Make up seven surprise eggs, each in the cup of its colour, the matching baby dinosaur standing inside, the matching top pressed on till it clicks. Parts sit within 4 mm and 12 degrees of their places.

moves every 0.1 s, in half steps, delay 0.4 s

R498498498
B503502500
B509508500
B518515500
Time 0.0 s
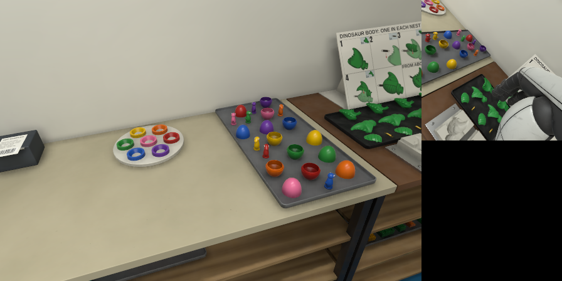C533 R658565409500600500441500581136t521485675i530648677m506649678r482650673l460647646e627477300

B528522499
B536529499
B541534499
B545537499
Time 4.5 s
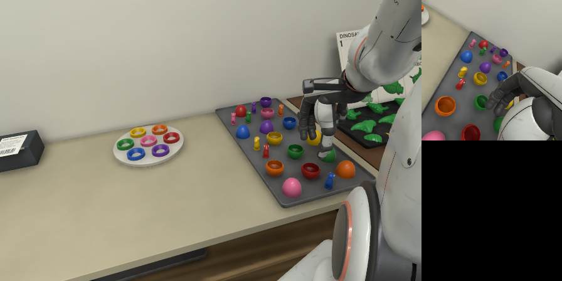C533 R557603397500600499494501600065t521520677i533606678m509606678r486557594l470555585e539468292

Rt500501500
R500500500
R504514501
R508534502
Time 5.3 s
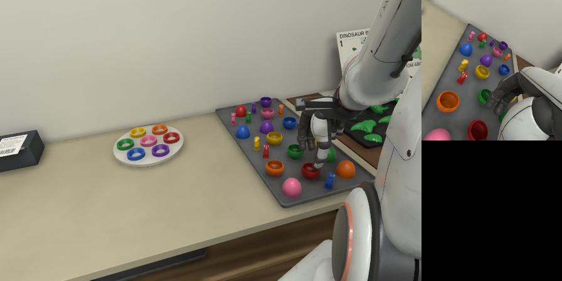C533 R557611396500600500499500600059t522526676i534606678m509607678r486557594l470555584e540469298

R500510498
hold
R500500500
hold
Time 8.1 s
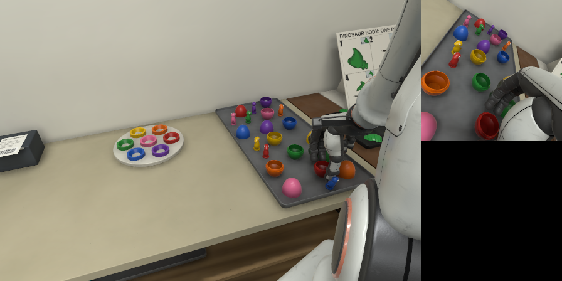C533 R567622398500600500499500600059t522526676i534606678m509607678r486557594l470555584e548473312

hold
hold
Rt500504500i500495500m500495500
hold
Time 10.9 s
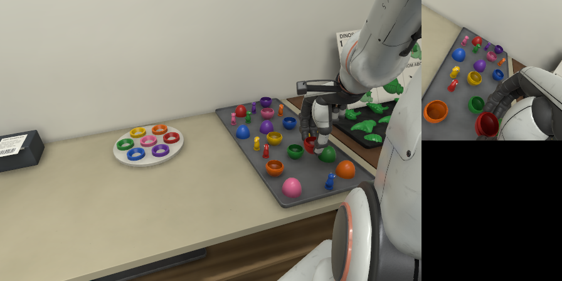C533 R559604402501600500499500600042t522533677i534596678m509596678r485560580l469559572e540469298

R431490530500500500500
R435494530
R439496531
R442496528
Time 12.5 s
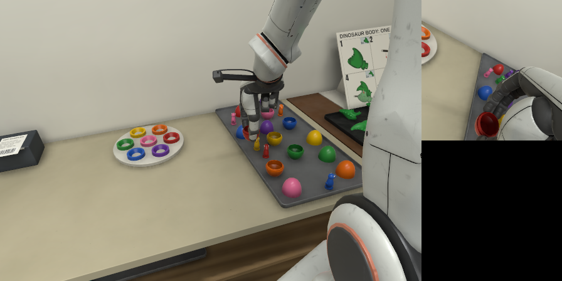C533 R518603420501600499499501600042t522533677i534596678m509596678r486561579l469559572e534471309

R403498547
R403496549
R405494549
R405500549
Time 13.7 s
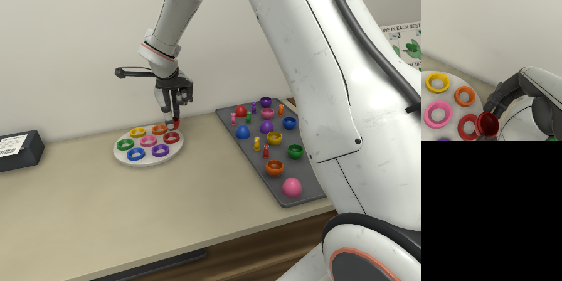C533 R457610450501600499499501600042t522533677i534596678m509596678r486561579l469559572e507492339

hold
hold
hold
R502496498
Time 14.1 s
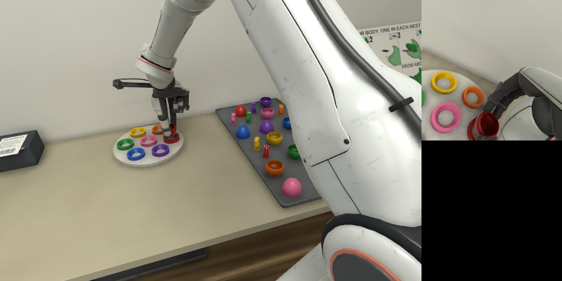C533 R455616451500600500499500600042t522533677i534596678m509596678r486561579l469559572e504496342

R504496499
R504496499
hold
hold
R502508498
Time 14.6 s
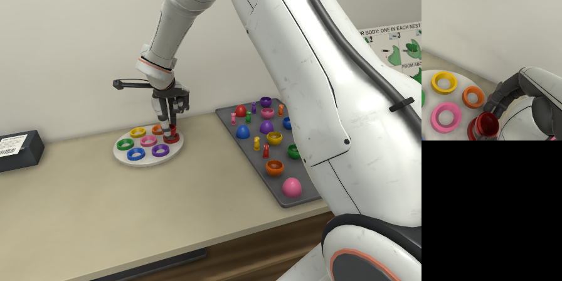C533 R455616451500600500499500600042t522533677i534596678m509596678r486561579l469559572e504496342

R505520497
R505520497
R500510498
R500502500
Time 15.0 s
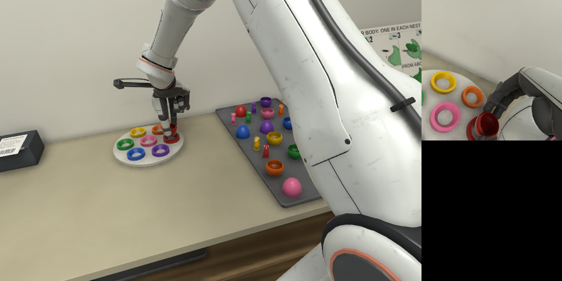C533 R455616451500600500499500600042t522533677i534596678m509596678r486561579l469559572e504496342

hold
hold
hold
hold
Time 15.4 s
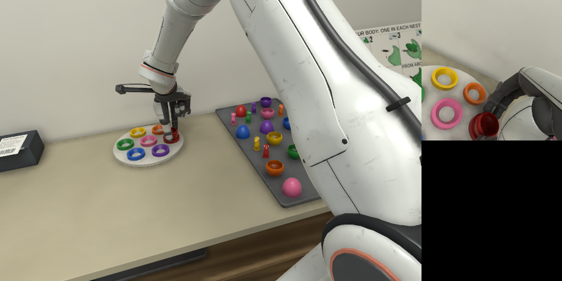C533 R456620451500600500499500600042t522533677i534596678m509596678r486561579l469559572e503497343

R502498498t500505499i500497499m500498499
R502496498t500500501i500499500m500499500
Rt500499500i500501500m500501500
Rt500499500i500502500m500502500
R500494500t500499499i500503500m500503500
R502486500t500498500i500503500m500503500
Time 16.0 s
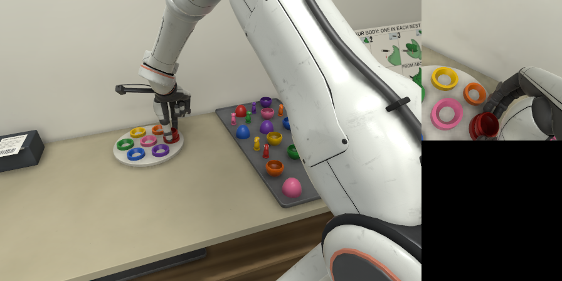C533 R456620451500600500499500600043t522532677i534596678m509596678r486561579l469559572e503497343

R509468494500496500500t500494500i500508500m500508500r500497504l501498505
R523456484500492500500t500496500r500496505l500498504
R553460467500488500500t500498500r500498508l501498508
R579476450500484500500r500499505l501499505
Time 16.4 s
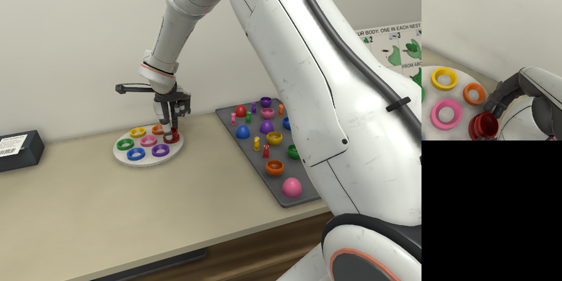C533 R456619451500600500499500600047t522530677i534599678m509599678r486561579l469559572e504497343

R588488444498482502500l500500503
R586494443498482502500r500500503l500500502
R569498456498484500500r500500503l500500502
R551500467498488500500r500500503l501500502
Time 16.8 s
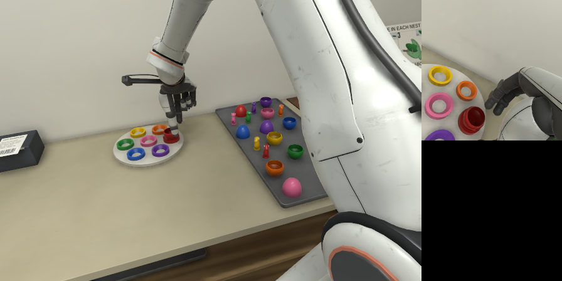C533 R463611446501600501492500600059t522526677i534607678m509606678r486558587l469556579e509490338

R544500472498492500500r500500503l501500502
R542500471498492500500
R538500473498492500500r500500502l500499502
R535500476498492500500
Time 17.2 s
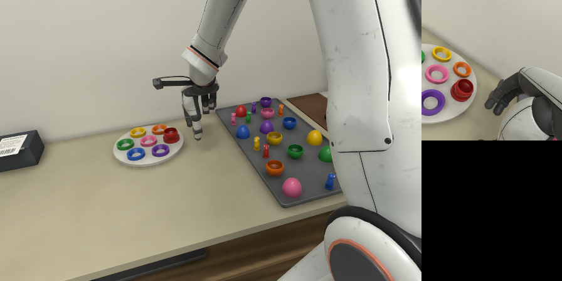C533 R480610436500600501479499598059t522526677i534607678m509606678r486557591l469556582e519481329

R533498478498492500500
R532498480498494500500l501500500
R532498480498494500500
R533500478500492500500
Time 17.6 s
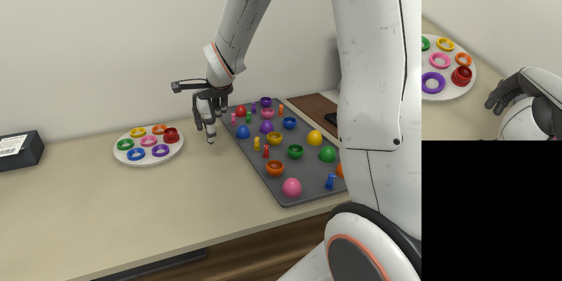C533 R488610431500600500473500596059t522526677i534607678m509606678r486557594l469556584e524478326

R536502474500492500500
R540502473500492500500
R540502471500492500500
R538502471498490500500
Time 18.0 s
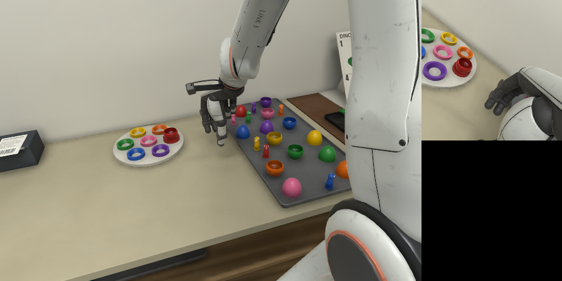C533 R495610427500600500468500595059t522526677i534607678m509606678r486557594l470555585e528476322

R547502466498488500500
R570502454500484500500
R586500445500482500500
R591502442498482500500
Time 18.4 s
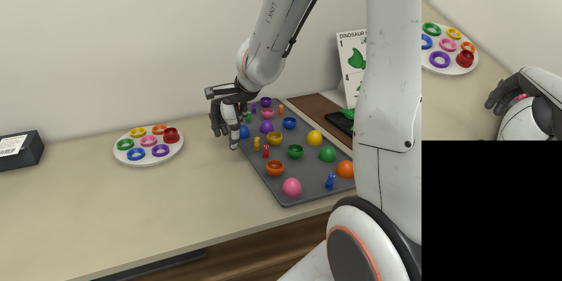C533 R503610421500600500463500593059t522526677i534607678m509606678r486557594l470555585e531474319

R588506444498482500500
R577510450498482500500
R556512462496486497500
R528508481
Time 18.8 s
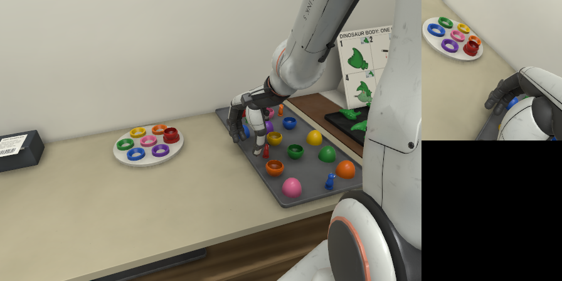C533 R519610411500600501451499587059t522526677i534607678m509606678r486557594l470555585e536472313

hold
hold
R498500500498500500500
hold
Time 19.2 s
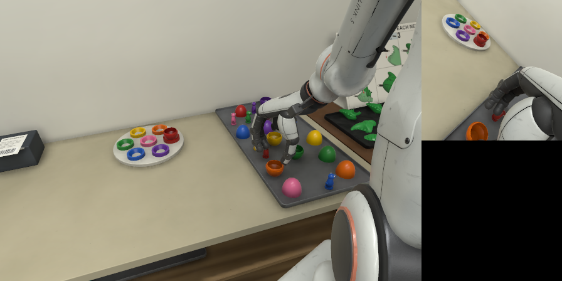C533 R533612402500600501442499581059t522526677i534607678m509606678r486557594l470555585e541471309

hold
hold
hold
R500502498
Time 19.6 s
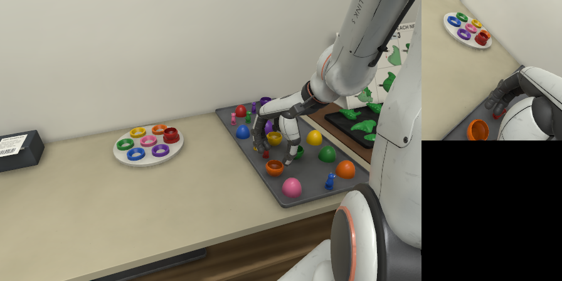C533 R534612402500600500442500581059t522526677i534607678m509606678r486557594l470555585e542471310

hold
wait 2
R502514500
R502530500
R502536500
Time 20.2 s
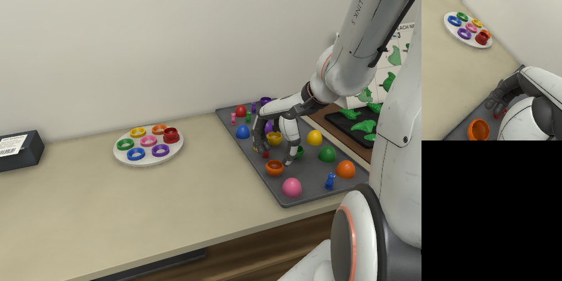C533 R534612402500600500442500581059t522526677i534607678m509606678r486557594l470555585e542471310

R502532500
R500526500
R500518498
R500506498
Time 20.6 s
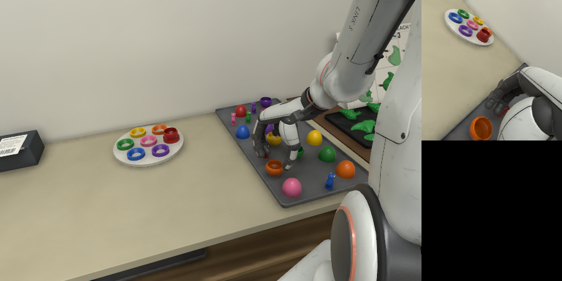C533 R534617402500600499442501581059t522526677i534607678m509606678r486557594l470555585e543472313

hold
hold
hold
Rt500503500i499497500m500497500
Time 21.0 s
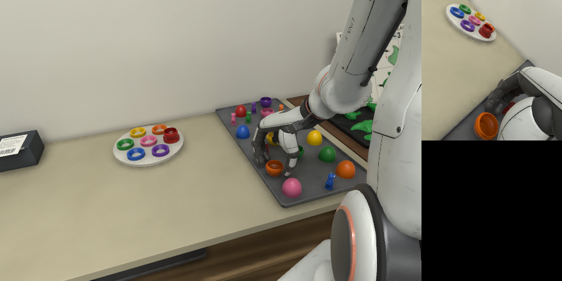C533 R534622402500600499442501581059t522526677i534607678m509606678r486557594l470555585e544474318

Rt500506500i499495500m500495500
Ri500495500m500495500
Rt500505500i500495500m500495500
Rt500504500i500495500m500495500
Rt499504500i500495500m500495500
Rt499501500i500499500m500499500
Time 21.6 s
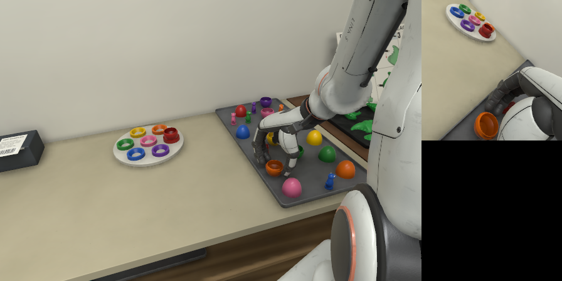C533 R534622402500600500442500581053t522529677i533604678m509603678r486557594l470555585e544474318

Rt500505499i500499499m500499499r500500499l500500499
R500498500t501509498i499497499m500497499r500500496l500500497
R500490500t501511497i499495499m500495498l501500496
R500480500r500500496l501501496
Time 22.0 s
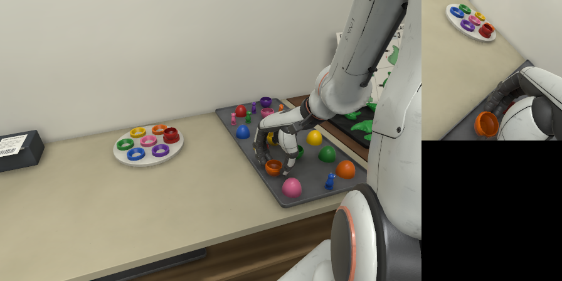C533 R534622402500600500442500581044t522533677i534598678m509598678r486557594l470555585e544474318

R496462501500502500500t501510498i500494499m499494498r500500496l501501496
R488446508500506500500r500500496l501501496
R463442523500510500500r500501496l500501497
R444448536500512500500r500501496l500501497
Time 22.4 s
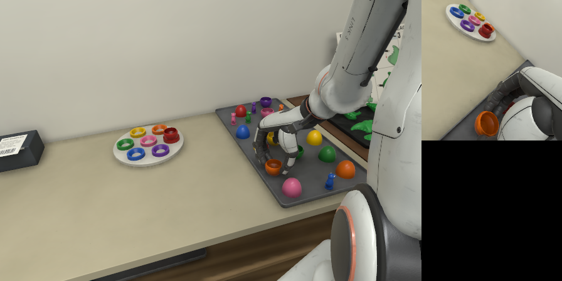C533 R534621402500600500442500581042t522535676i533598678m509598678r486557591l470556582e544474318

R456468528500508500500
R484486511r499501496l500501497
hold
hold
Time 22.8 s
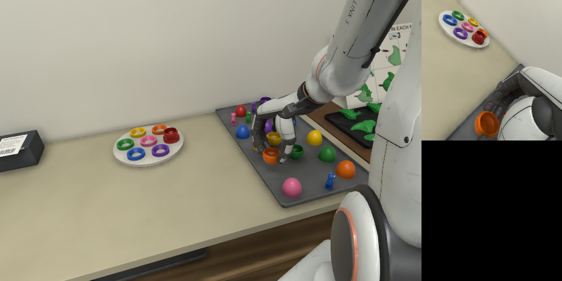C533 R531611405500600500446500584041t522535676i534598678m508597678r486557586l470557577e541471310

R472496517500506500500r500502498l500501499
R443492540500512500500
R425492553500514500500
R418494556502514500500
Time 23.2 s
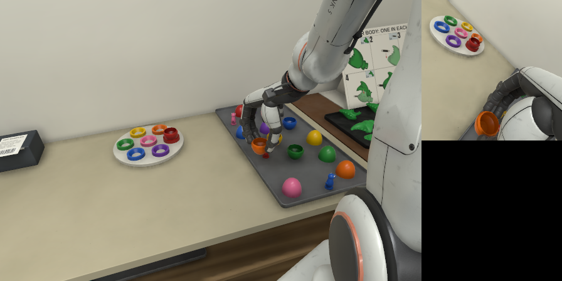C533 R525607409500600500449501586041t522535676i534598678m508597678r486558581l469558573e539471309

R425494553502512500500
R434496548502512500500
R438496547504512501500
R443498540504510501500
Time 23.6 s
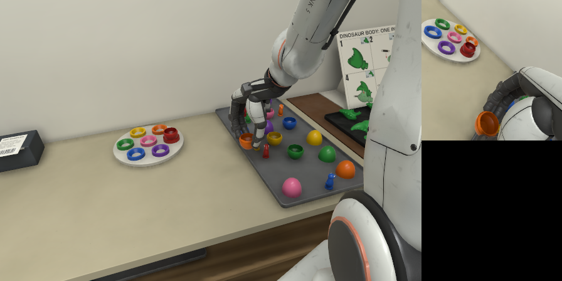C533 R515606416500600499455501589041t522535676i534598678m508597678r486560579l469560572e536472312

R446498536502508500500
R448498535502508500500
R447498535502510500500
R447498535502510500500
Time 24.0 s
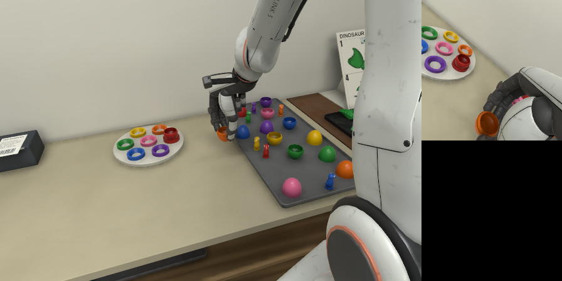C533 R500606426500600499464501593041t522535676i534598678m508597678r486560579l469560572e530475320

R447496535502510500500
R441498540502510500500
R425500549502512500500
R412500556502516500500
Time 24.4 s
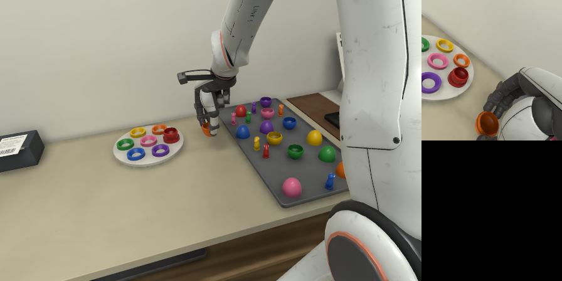C533 R488607434500600499470501595041t522535676i534598678m508597678r486560579l469560572e525478326

R412496556504516501500
R414496555504516501500
R413502559502516500500
R418516557502514500500i498494499m501496499r499501500
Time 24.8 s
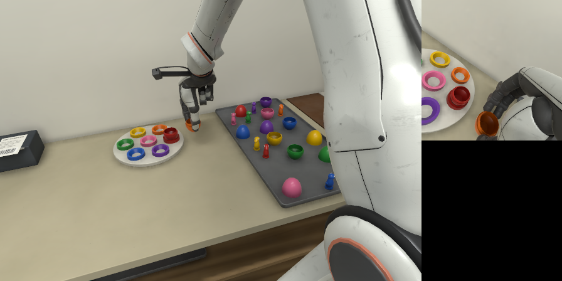C533 R474607444500600499478502598041t522535676i534598678m508597678r486560579l469560572e518484333

R426536555504514501500
R447548543504512501500
R475550522504508501500
R497538506
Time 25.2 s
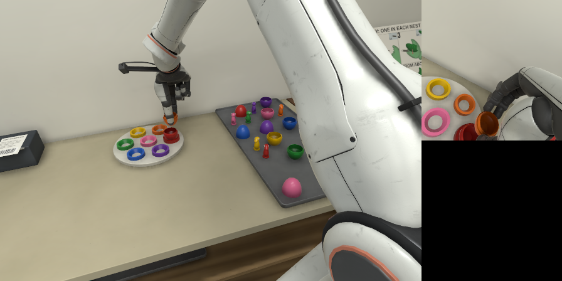C533 R455607456500600498490502600041t522535676i534598678m508597678r486560579l469560572e506496343

R502522498
R502510498
hold
hold
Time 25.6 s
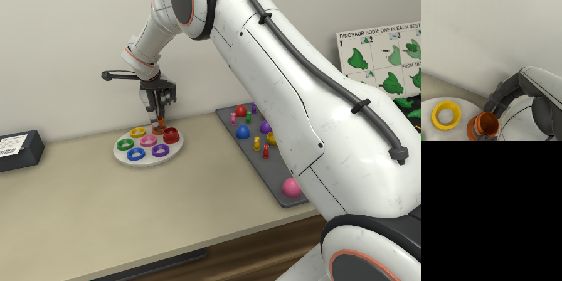C533 R443617465501600499499501600041t522535676i533598678m509597678r485561580l469560572e497511351

Rt501506499i500497499m500498499
R500500498t500501500i500499500m500499500
Rt500499500i500501500m500501500
Rt500499500i500502500m500502500
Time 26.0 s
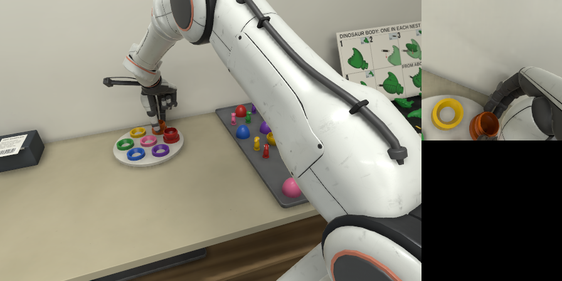C533 R443619465500600500499500600041t521535676i533597678m509597678r485561580l469560572e497512352

R503496496t501498500i500503500m500503500
R505488497t501498500i500503500m500503500
R512472500t500494500i500507500m500507500r500498503l500499502
R526460505t500495500r500499505l501497507
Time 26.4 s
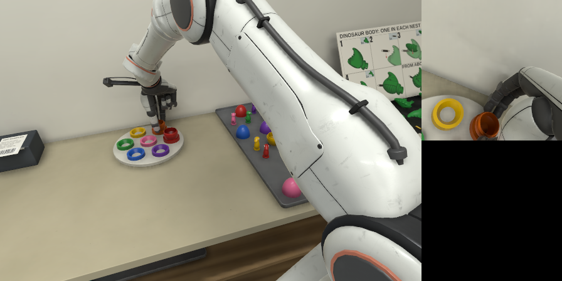C533 R443620465500600500499500600044t520533676i534598678m509598678r485561580l469560572e497512351

R557458511500502500500t500497500r500499505l501498504
R586468517r500498509l501498507
R603482518498502502500l501499506
R606494518498504502500r500499506l501499505
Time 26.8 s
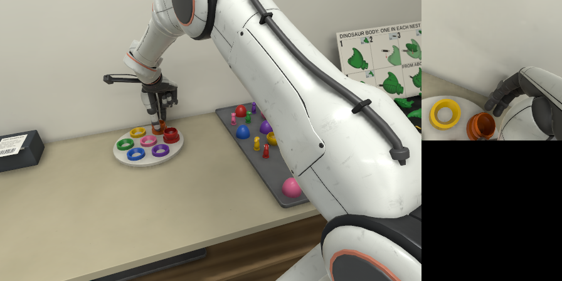C533 R444616465500600500499500600055t521528676i534604678m509604678r485559582l468559574e497510351

R606498518r500500503
R607496516500502498500l501500501
R605496516500504498500
R603496516500504500500
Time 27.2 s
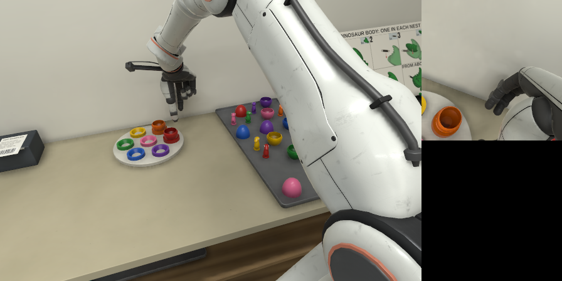C533 R462611469500600500501500600058t521527676i534607678m509606678r486557591l469556583e505504350

R603498518
R601500517500502500500
R601498517500504500500
R605498516
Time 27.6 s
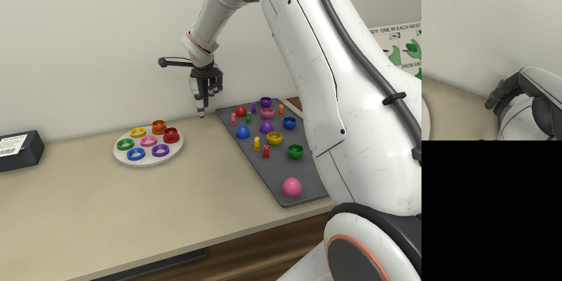C533 R485610474500600500503500600059t521527676i534607678m509606678r486557593l470556584e515500351

R603498518500502498500
R603500518500504498500
R599502515
R599504515
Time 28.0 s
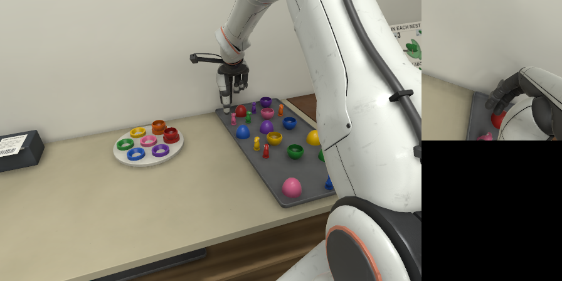C533 R508611478499600499505501600059t521527676i534607678m509606678r486557593l470556584e525500353

R591504515502502500500
R577506511502504500500
R544504504
R513498498
